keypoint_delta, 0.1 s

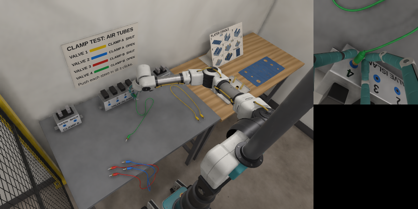R -68 1038 896, -20 95 23, -74 1 -67, 11, tips 0 -25 199, 5 3 200, -5 2 200. Base. Camera 1955, 6 78 63, 100 -8 0

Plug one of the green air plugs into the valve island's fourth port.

R506498499490504480511503491t500503501i497499500m503500500 B500500500
